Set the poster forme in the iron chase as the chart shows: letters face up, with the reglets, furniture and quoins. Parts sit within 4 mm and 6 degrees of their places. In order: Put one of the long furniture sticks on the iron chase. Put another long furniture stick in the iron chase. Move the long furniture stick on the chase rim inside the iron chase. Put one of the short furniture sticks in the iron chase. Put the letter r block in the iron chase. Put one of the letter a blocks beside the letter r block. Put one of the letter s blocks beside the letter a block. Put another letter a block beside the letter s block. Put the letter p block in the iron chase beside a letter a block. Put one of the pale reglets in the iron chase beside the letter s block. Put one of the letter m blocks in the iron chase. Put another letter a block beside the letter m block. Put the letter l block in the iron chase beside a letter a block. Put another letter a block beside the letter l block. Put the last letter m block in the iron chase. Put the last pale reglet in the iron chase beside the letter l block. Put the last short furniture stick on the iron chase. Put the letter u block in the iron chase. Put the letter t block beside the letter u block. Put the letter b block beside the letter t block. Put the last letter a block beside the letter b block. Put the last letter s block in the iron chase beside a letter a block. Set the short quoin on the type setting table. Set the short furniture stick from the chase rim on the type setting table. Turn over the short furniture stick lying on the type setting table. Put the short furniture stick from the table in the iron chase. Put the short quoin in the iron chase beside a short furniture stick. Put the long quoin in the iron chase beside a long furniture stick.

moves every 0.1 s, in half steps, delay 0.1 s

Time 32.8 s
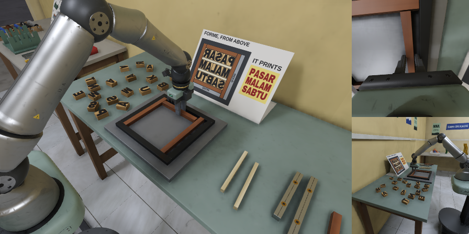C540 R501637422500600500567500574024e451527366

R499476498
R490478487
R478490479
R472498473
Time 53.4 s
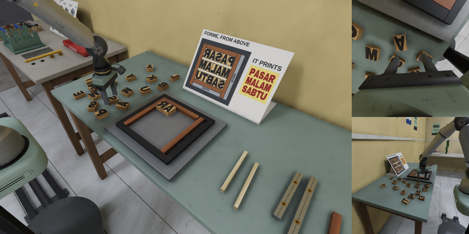C540 R422628435501600501476501403062e368506404

R408506514500480500500
R418512512500482500500
R441520509498486501500
R466524505498492501500
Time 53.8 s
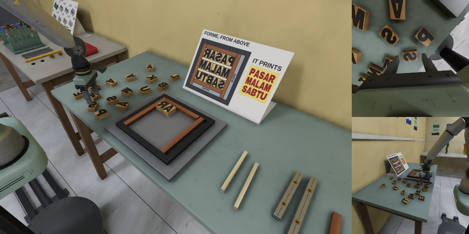C540 R402630438501600501491501400062e360502398

R484516502501496502500
R494504502501498502500
R500500500
hold
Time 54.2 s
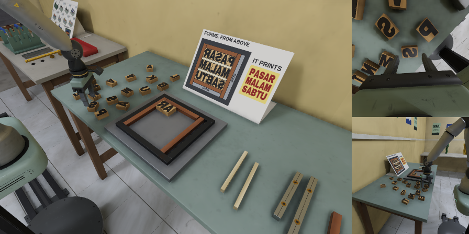C540 R399633438500600501494501400062e359503400

R502502499
R505514502
R508528503
R507530501
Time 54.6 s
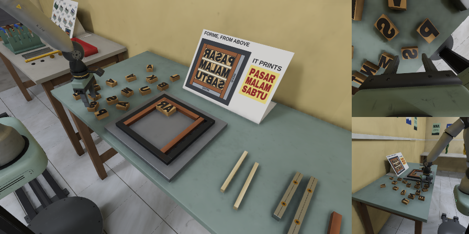C540 R400635438500600501494501400062e360503401

R502524499
R500514500
R500506500500500500476
R500502500
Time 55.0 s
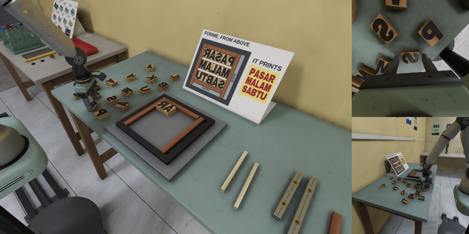C540 R400640438500600501494501400059e362506406

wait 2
R500498500
R500482500
R502462499500498500500
R511452495500488500500
